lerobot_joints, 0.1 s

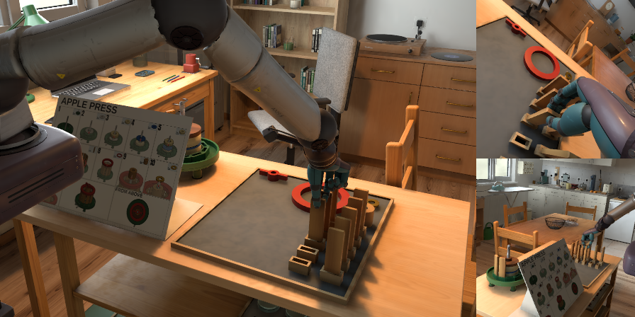R joints 79 71 39 77 -9 20 -60, 483 -428 136, 0 0 -100, 100 -2 0, 7, tips 15 34 125, 24 56 126, 7 57 125, -10 40 65, -21 39 59. Torso joints 841. Base. Camera -425 -663 651, 82 39 -41, 43 -90 1
{"j1.pos": 78.8, "j2.pos": 71.2, "j3.pos": 39.4, "j4.pos": 77.4, "j5.pos": -8.7, "j6.pos": 20.1, "j7.pos": -60.4, "grip.pos": 8, "thumb_x.pos": 14.9, "thumb_y.pos": 34.4, "thumb_z.pos": 124.9, "index_x.pos": 23.9, "index_y.pos": 56.3, "index_z.pos": 126.0, "middle_x.pos": 6.7, "middle_y.pos": 57.4, "middle_z.pos": 125.0, "ring_x.pos": -9.6, "ring_y.pos": 40.2, "ring_z.pos": 65.3, "little_x.pos": -21.1, "little_y.pos": 39.3, "little_z.pos": 58.7, "t1.pos": 841.1, "forward.pos": 0.0, "left.pos": 0.0, "turn_left.pos": 0.0}

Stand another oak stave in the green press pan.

{"j1.pos": 79.2, "j2.pos": 66.7, "j3.pos": 40.0, "j4.pos": 78.9, "j5.pos": -7.8, "j6.pos": 22.4, "j7.pos": -58.8, "grip.pos": 0, "thumb_x.pos": 15.0, "thumb_y.pos": 37.7, "thumb_z.pos": 124.0, "index_x.pos": 23.4, "index_y.pos": 53.9, "index_z.pos": 125.2, "middle_x.pos": 6.6, "middle_y.pos": 56.7, "middle_z.pos": 124.6, "ring_x.pos": -9.6, "ring_y.pos": 40.2, "ring_z.pos": 64.2, "little_x.pos": -20.9, "little_y.pos": 39.3, "little_z.pos": 58.4, "t1.pos": 841.2, "forward.pos": -0.1, "left.pos": -0.1, "turn_left.pos": 0.0}
